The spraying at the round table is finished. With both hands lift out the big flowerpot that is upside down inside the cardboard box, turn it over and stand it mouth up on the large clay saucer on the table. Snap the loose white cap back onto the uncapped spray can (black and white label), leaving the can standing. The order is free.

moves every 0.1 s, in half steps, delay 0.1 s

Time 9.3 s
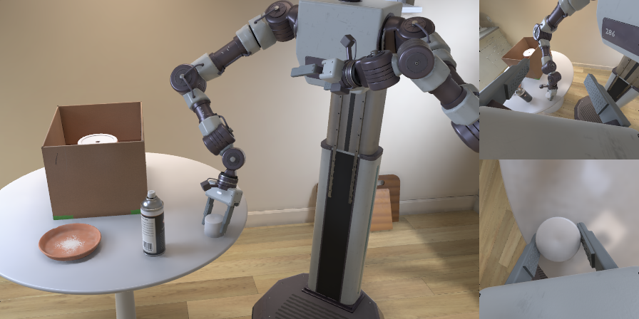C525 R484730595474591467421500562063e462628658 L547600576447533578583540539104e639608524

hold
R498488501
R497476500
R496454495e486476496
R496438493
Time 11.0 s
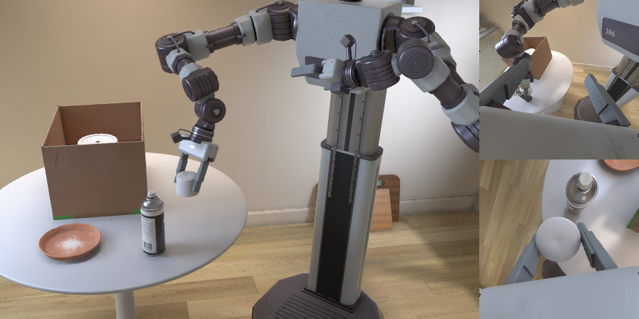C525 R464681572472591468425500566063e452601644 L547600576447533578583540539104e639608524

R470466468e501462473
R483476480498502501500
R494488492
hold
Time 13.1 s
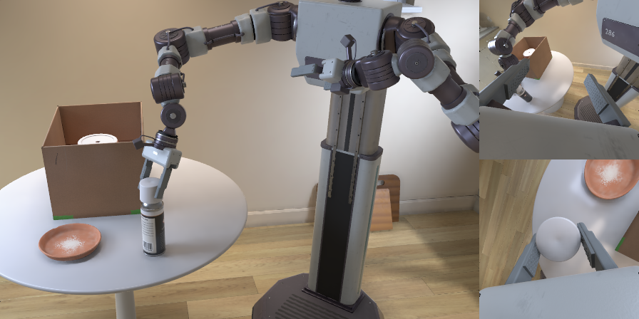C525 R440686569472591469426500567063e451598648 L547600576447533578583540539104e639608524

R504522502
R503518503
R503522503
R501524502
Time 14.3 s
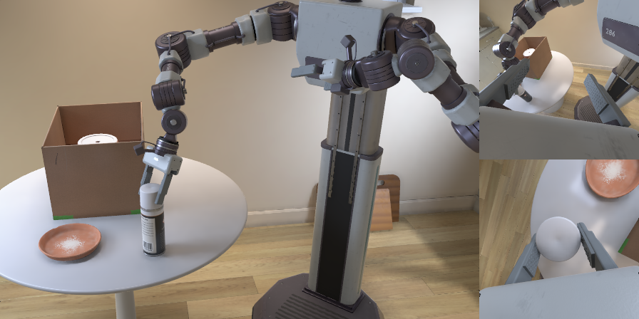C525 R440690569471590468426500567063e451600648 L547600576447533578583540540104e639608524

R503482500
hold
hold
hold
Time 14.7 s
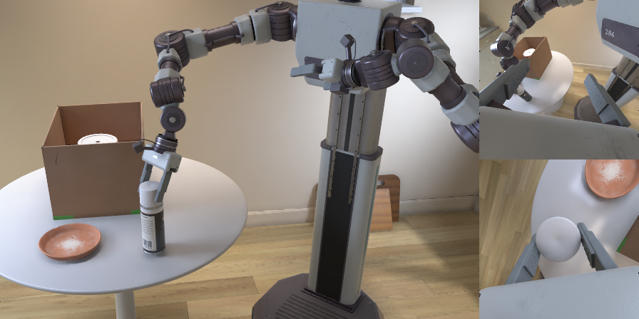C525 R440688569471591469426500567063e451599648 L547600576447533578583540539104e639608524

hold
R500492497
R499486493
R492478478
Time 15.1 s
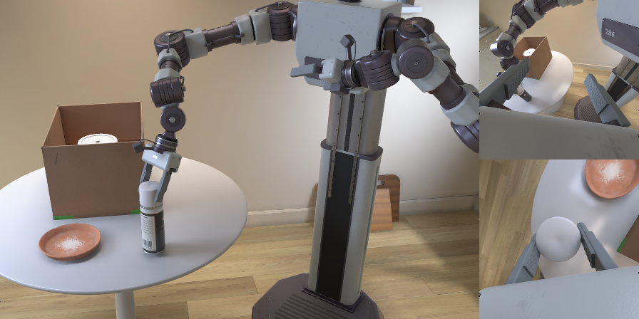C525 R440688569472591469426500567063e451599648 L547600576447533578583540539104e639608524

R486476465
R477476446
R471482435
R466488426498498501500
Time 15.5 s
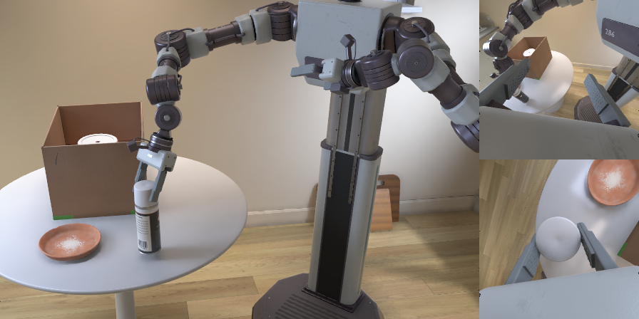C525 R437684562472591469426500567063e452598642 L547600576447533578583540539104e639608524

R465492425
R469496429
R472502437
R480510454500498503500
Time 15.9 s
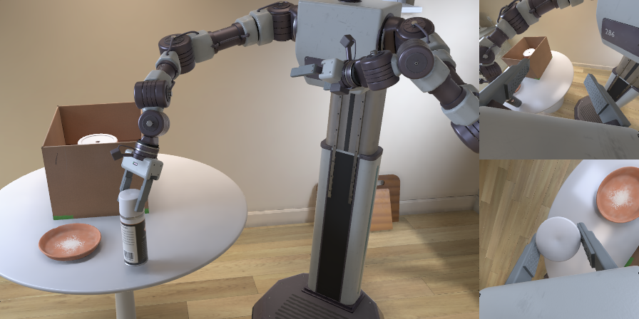C525 R430684546472591468425501567063e458598627 L547600576447533578583540539104e639608524

R486516468
R491520484
R498518494
R500512503
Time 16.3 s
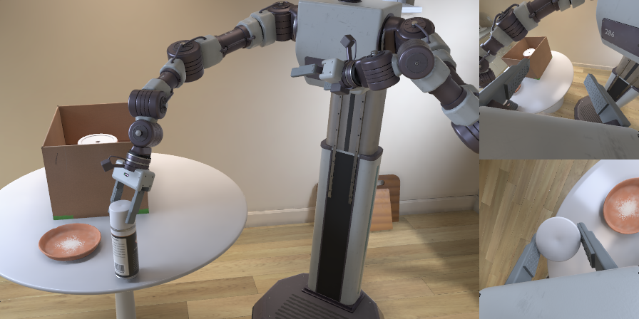C525 R426687538472590468425500566063e465600616 L547600576447533578583540539104e639608524

R503504503
hold
hold
hold
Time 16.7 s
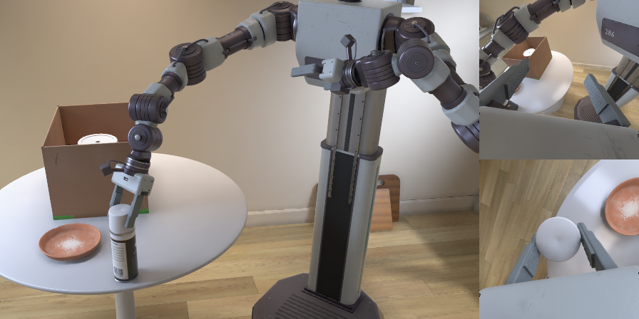C525 R426690538472590468425500566063e466601615 L547600576447533578583540539104e639608524

R503500503502500499526
hold
R503500503500500500500
hold
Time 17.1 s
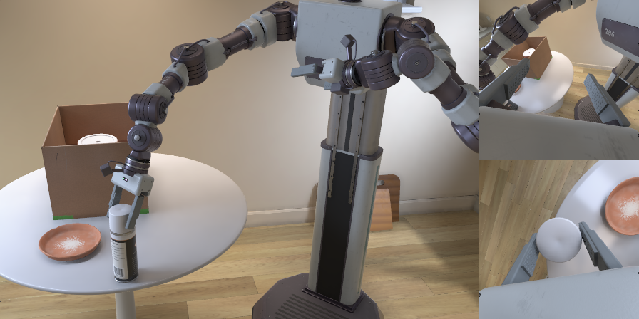C525 R426690538472591468425500566073e467601614 L547600576447533578583540539104e639608524

hold
hold
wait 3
R504498505
R505498506
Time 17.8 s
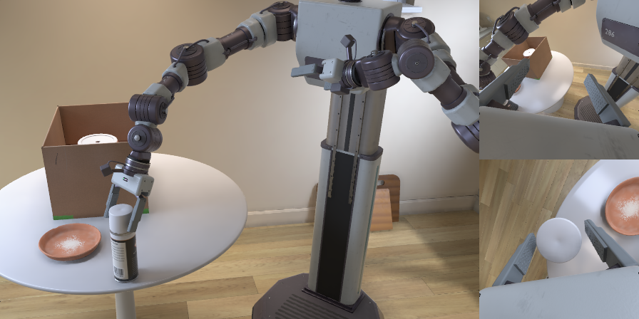C525 R425690538472591468425500566089e467601614 L547600576447533578583540539104e639608524

hold
R502496506
hold
hold
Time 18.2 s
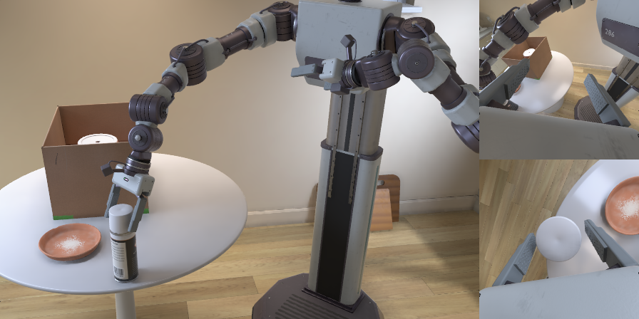C525 R426690538472591468425500566089e466601615 L547600576447533578583540539104e639608524

R503498503
R503494503 L503494503
R503482503e508482488 L503482503e497482500
R503464503e508464488 L503466503e497466500
R503448503e506454492 L501452504e496452498
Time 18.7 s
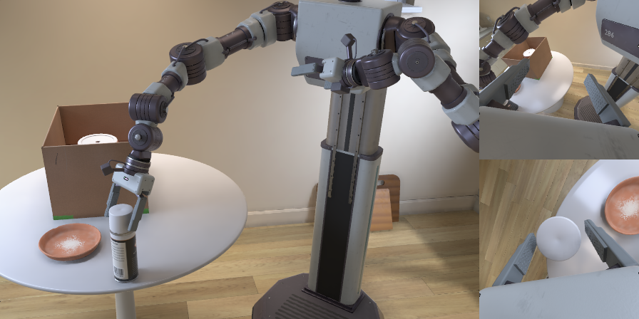C525 R426689538472591468425500566089e466600615 L547599576447533578583540540104e639607524

R505444506e503454495 L501446504e495450497
R502446506e505454493 L500446503e495452497
R501452504e508458491 L501452502e494456500
R501454504e509458489 L501454502e497454500
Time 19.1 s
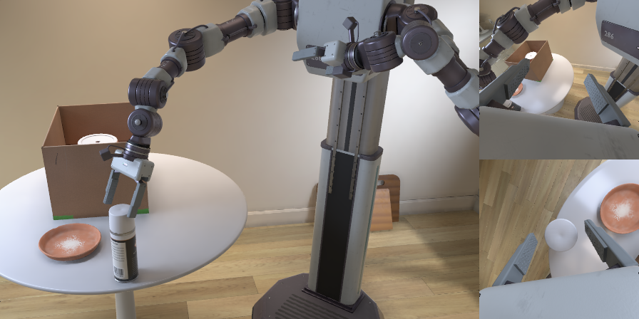C525 R426678538472590468425500566089e465590615 L547588576447533578583540539104e639598524

R503454503e509456489 L501454502e497452500
R503458503e511458488 L501460504e498456501
R503472503e512472487 L501474504e500468503
hold
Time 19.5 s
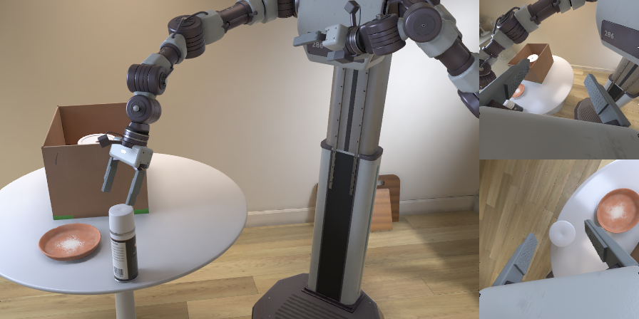C525 R426669538472590468425500566089e466581615 L547580576447533578583540539104e639589524

hold
L501498502
hold
hold
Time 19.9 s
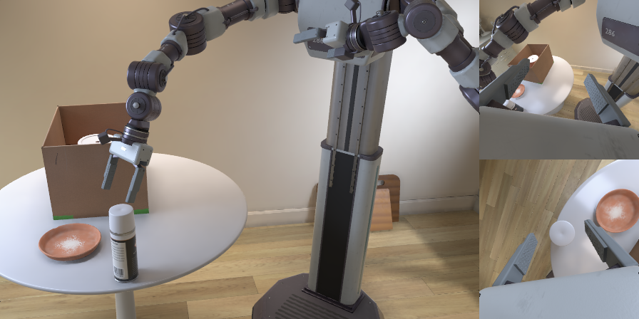C525 R426669538472591468425500566089e466579615 L547579576447533578583540539104e639587524

R503494513500504500500 L506500498499498498500
R503492521500510500496 L509506489498494494500
R499492535501518502500 L515512477496488485500
R498490547500524503494 L520518465493482480500
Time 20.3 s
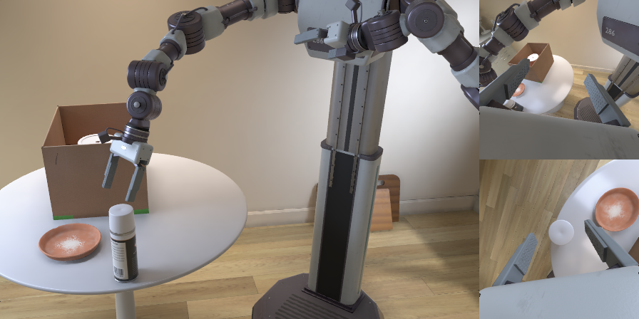C525 R426668540471591469427500568087e465579616 L548579575446534577583539541104e641586524

R495488559500532503500 L525524452494478474500
R495486568500536503496 L530530446492476472500e547450500
R496486569501540504500 L530532443491474471500e548434498
R496486572503540503496 L533530440490474469500e543434501
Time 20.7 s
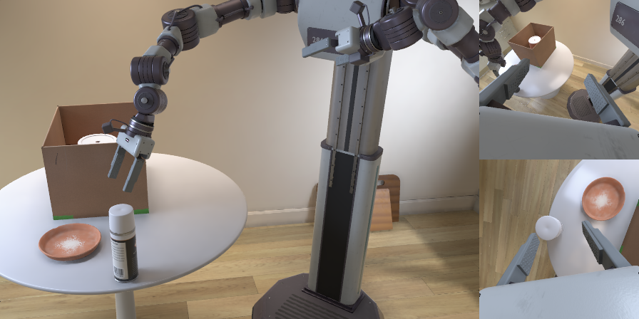C525 R424666550463590476442499582077e460578624 L552584566443547568582527551104e648579524

R496486569503540503500 L533530440491474468500e528440499
R494486570503540503496 L533530440491474468500e521446500
R496488569501540504500 L530528448492476472500e516454500
R496488572503540503496 L528522455493480477500e511460501
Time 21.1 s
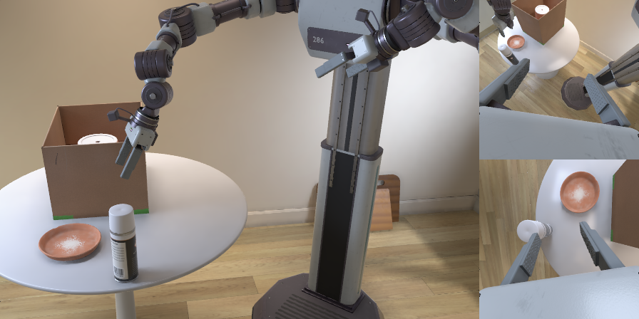C525 R423663564456589488467497594069e457578630 L559591553444562554576513564104e656567525

R498486572503540503500 L521516469493486482500e503470500
R500486571503540503496e497486500 L514510480495490488500e499482496
R498486572503540503500e495474497 L506504492e495490497
R497486574503540503497e495468494
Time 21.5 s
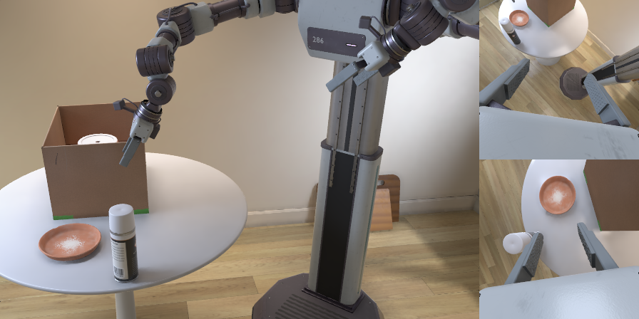C525 R423661578452588501494495600061e456578633 L563594546447571545570506572104e659561525

R498488572503540503500e495468497 L501500502499500498500
R500488574503540503500e497462490
R500490574503540503500e496456493
R499492577501542504500e498462491 L501498504
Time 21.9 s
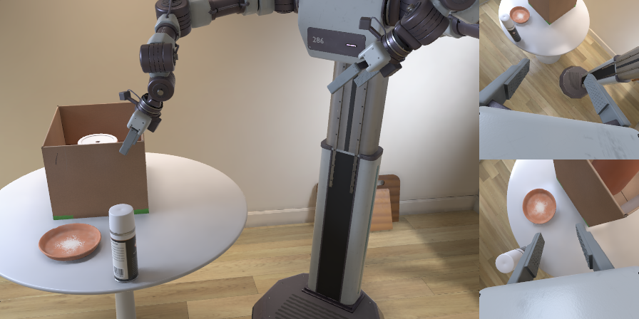C525 R422659591453587515522495597058e454571633 L563595545447572545569506572104e659560525

R501494575501542504500e499472493
R503496574503540503503e498478501
R501498572501540502500e499480498
R501498570501540502496e499486498
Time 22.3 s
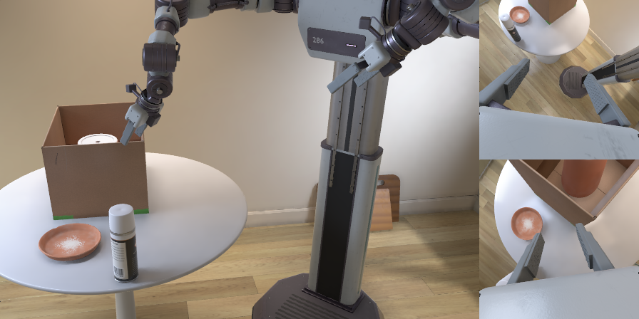C525 R422658606456585529549495587061e453564634 L563595545447572545569506572104e658560525

R501498570503540503500e498492504
R503498568503540503500e498494507
R504498570501540504500e496490508
R504496567501540504500e496492508
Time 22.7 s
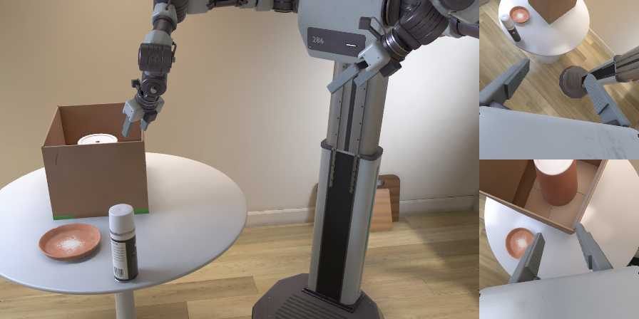C525 R422658620464584541571496570057e452561636 L563595545447572545569506572104e658560525

R506498569503540503500e498496513
R504498567501540502500e496500520
R504498570500540503500e491498521
R504498570501538504500e491500521
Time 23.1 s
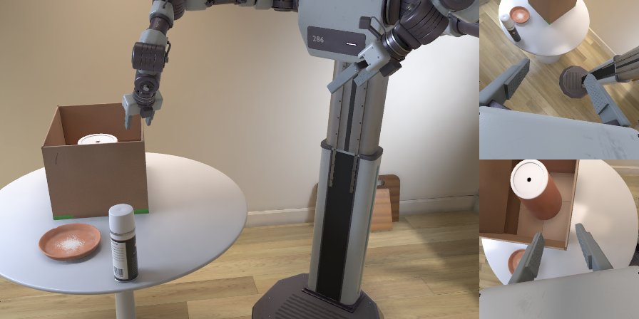C525 R422658633475583550588497548057e451560640 L563594545447572545569506572104e659560525

R505496561501534504500e493500519
R504496551501530502500e497502518
R504498536501522502500e499504508
R504498526501514502500e498504501
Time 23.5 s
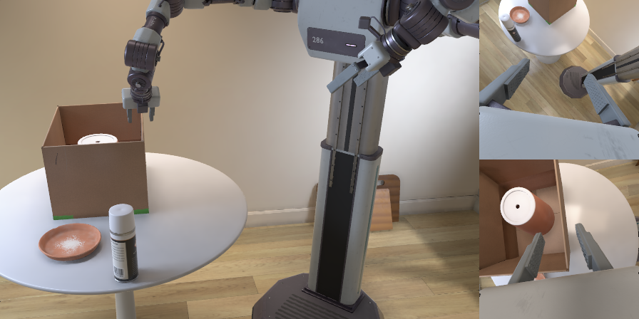C525 R423658645486582555597499525057e449559646 L563594545447572545569506572104e658560525

R503498513
R502498506500502500500
hold
hold
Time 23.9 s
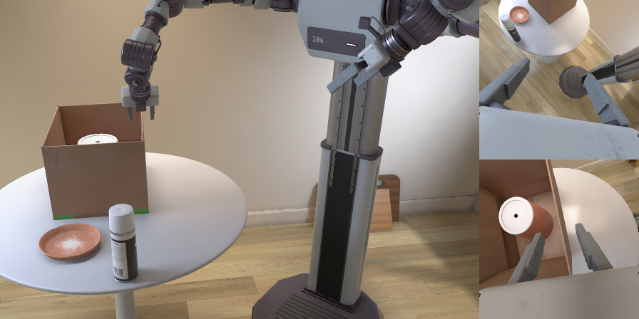C525 R423658648489582556598500519057e449559647 L563595545447572545569506572104e658560525

hold
hold
hold
R503500500 L504498505
hold
R503498500
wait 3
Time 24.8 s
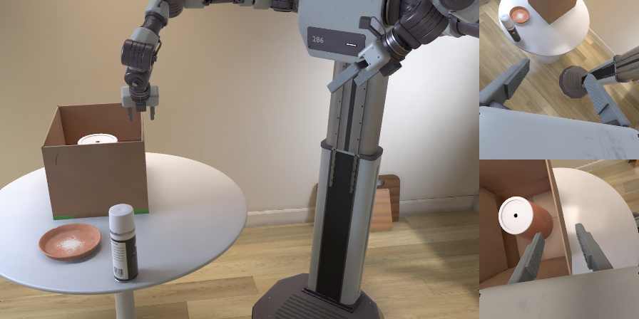C525 R423658648489582556598500519057e449559647 L563594546447572545569506572104e659560525

R501508502
R504518502500500500496
R504536502
R504548502500500500493
R504556502
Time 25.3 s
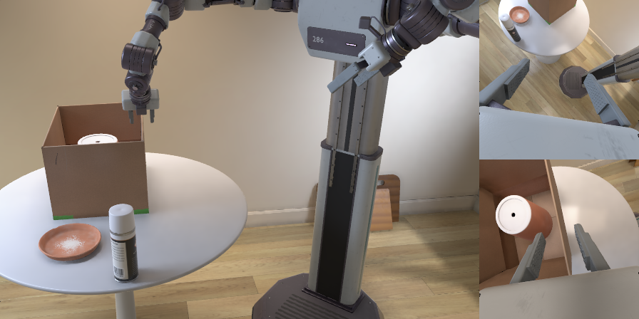C525 R423662648489582556598500519053e449562646 L563594546447572545569506572104e659560525

R504558502498500501495
R504552502
R504542502
R503530500
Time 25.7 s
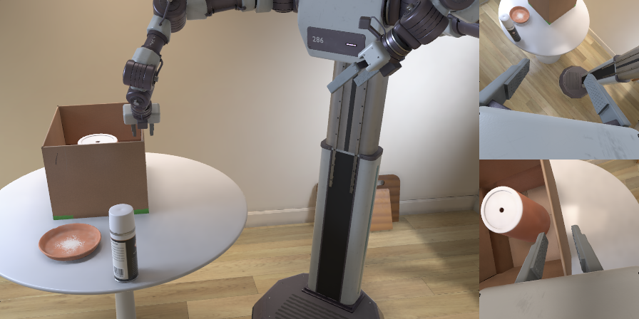C525 R424673648489582557598500519044e451570642 L563595545447572545569506572104e659560525

R501518502
R501508502
R501500502500500500503
hold
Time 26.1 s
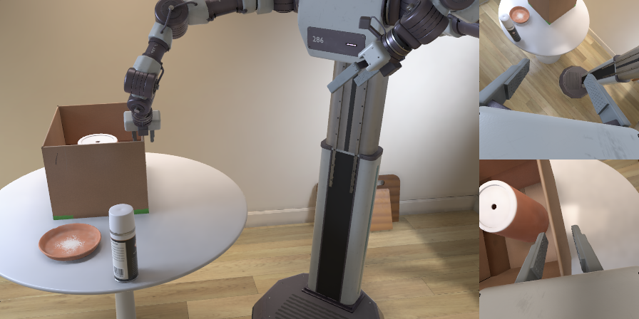C525 R424678648489582556598500519044e452574641 L563594546447572545569506572104e659560525

R501498502500500500497
hold
hold
hold
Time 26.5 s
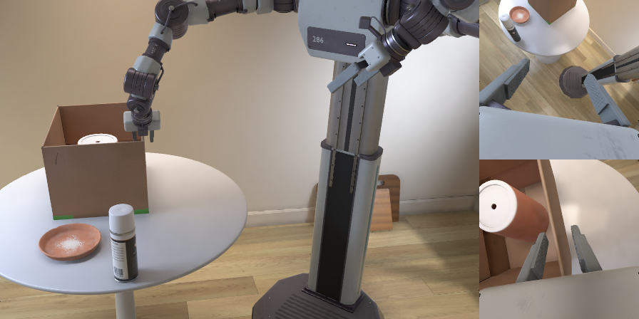C525 R424678648489582556598500519041e452574640 L563594546447572545569506572104e659560525

R503498503500500500460
hold
hold
hold
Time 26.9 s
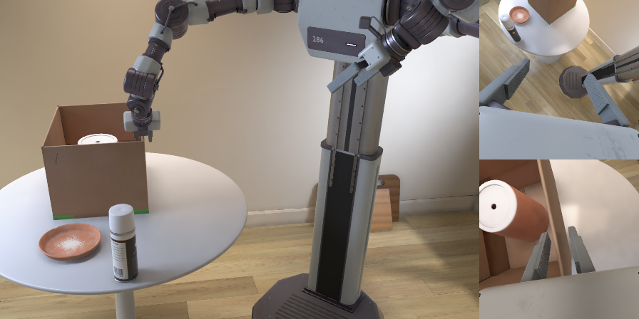C525 R424678648490582556598500519029e452574641 L563595546447572545569506572104e659560525

hold
hold
hold
hold
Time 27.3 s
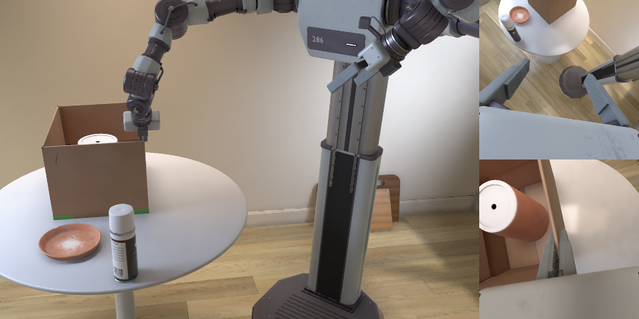C525 R423678648490582556598499519005e452574641 L563595546447572545569506572104e659560525

hold
hold
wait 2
R508498501
R515498503
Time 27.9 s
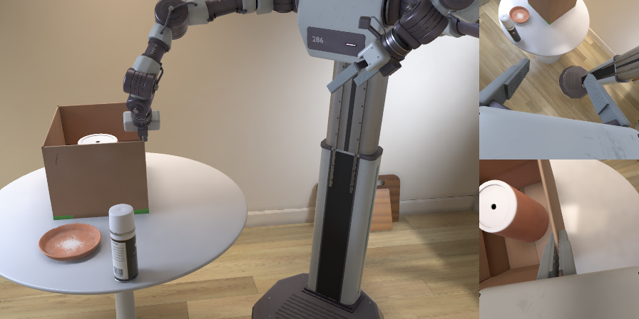C525 R423678648490582556598499519004e452574641 L563594546447572545569506572104e659560525

R528498502498498501500
R539496503498498501500
R552496503500498500500
R561496504500498500500
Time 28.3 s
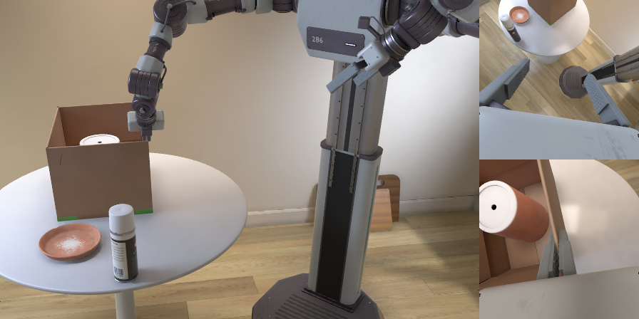C525 R427678649488582556598500522004e451573643 L563595546447572545569506572104e659560525

R566498504500496500500e498494501
R568498505500496500500
R569498504500498500500
R569498504500498500500
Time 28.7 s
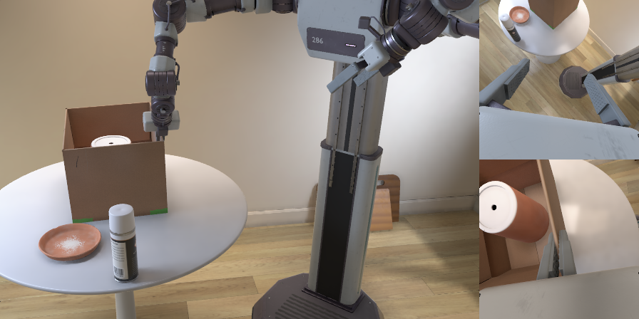C525 R439678649485582555597500526004e450572644 L563595546447572545569506572104e659560525

R568496503500496500500
R568496503500496500500
R567498501500496500500e508504475
R567498501500496500500e510494463
